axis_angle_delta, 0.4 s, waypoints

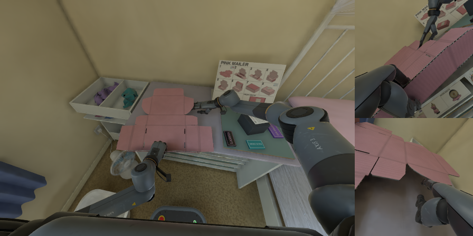R 689 -141 775, 4 7 -100, 41 91 8, 49, tips 28 82 93, 33 142 96, 6 153 101, -22 144 97. L 416 92 771, 37 -6 -93, -92 13 -38, 0, tips 17 -39 123, 24 -53 124, 6 -51 124, -13 -49 120. Base. Head 3 48. Camera 128 4 1362, 67 4 -74, 5 -100 0

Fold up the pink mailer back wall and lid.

right position: 0.6 0.1 2.3; rotation: -0.16 0.08 0.98 6.1; gripper: 5.0; thumb: 0.1 0.0 -0.1; index: 0.0 0.0 0.1; middle: 0.0 0.0 0.1; ring: 0.0 0.0 0.0
left position: 0.2 0.0 0.6; rotation: 0.14 0.99 0.02 4.5; thumb: 0.5 -3.3 -1.7; index: -0.2 2.4 -1.3; middle: 0.0 0.9 -0.5; ring: 0.1 0.3 -0.2
base: 0.0 0.0 0.0
head: 0.2 0.0
